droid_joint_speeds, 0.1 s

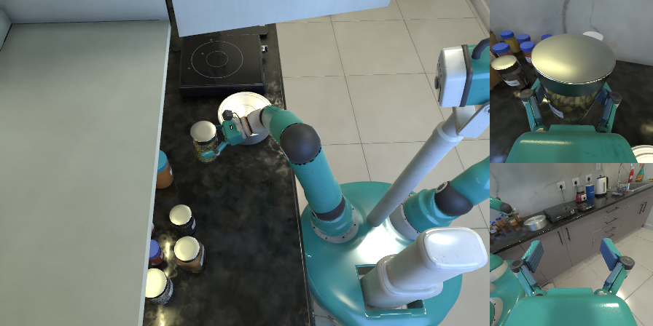R joints 40 12 99 67 91 65, 463 -310 228, 48 88 -7, 86 -48 -14, 96. L joints 24 -3 133 79 -83 135, 250 578 158, -20 94 -28, 98 21 0, 78. Torso joints 423. Camera -371 465 1094, 50 -2 -86, -4 -100 0

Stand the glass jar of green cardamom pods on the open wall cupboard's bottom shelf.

[0.00, 0.00, 0.00, 0.00, 0.00, 0.00, 0.00, -0.20, -0.07, 0.02, 0.13, -0.14, -0.07, 0.29, 0.000]
